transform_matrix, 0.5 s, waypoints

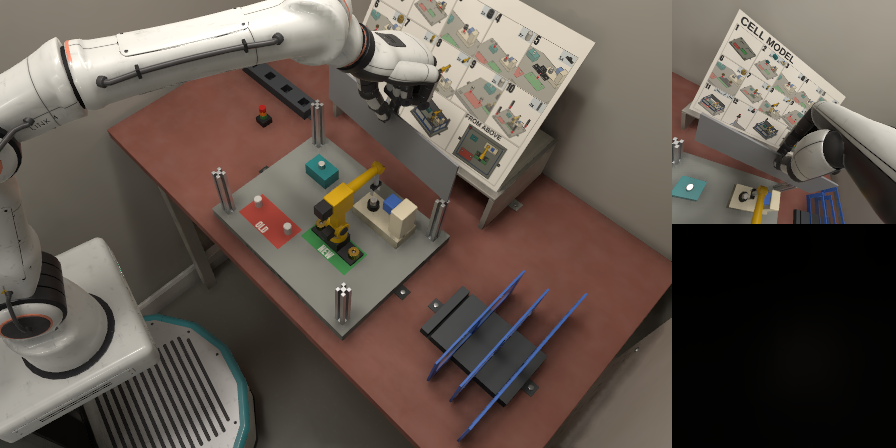R 710 -73 279, 6 -3 -100, 100 3 6, 0, tips 21 58 176, 23 77 178, 9 64 89, -14 60 80, -31 60 73. Base. Camera 288 -578 956, 28 45 -85, 85 -53 0
matrix: -0.027 0.998 0.064 0.710 0.999 0.028 -0.026 -0.073 -0.028 0.063 -0.998 0.279; gripper: 0.000; thumb: 0.021 0.058 0.176; index: 0.023 0.077 0.178; middle: 0.009 0.064 0.089; ring: -0.014 0.060 0.080; little: -0.031 0.060 0.073
base: 0.000 0.000 0.000

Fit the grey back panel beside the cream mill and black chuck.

matrix: -0.116 0.991 0.066 0.712 0.993 0.116 -0.002 -0.047 -0.010 0.066 -0.998 0.253; thumb: 0.024 0.080 0.168; index: 0.027 0.055 0.169; ring: -0.014 0.060 0.079
